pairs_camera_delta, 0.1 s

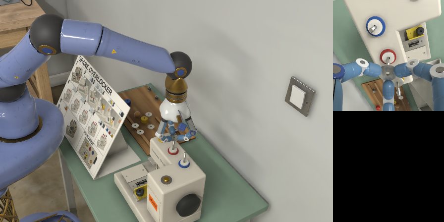R 21 81 1171, -4 79 61, -94 -23 24, 21, tips 0 -20 133, 15 8 133, -16 9 133. Base. Camera 1037, 4 -79 -61

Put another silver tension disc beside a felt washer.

position x=+1 y=+2 z=+0 rotation rx=+0.1 ry=-0.1 rz=-0.1 grip=-15 thumb thumb_x=+0 thumb_y=+6 thumb_z=-3 index index_x=-8 index_y=-5 index_z=-6 middle middle_x=+8 middle_y=-3 middle_z=-6
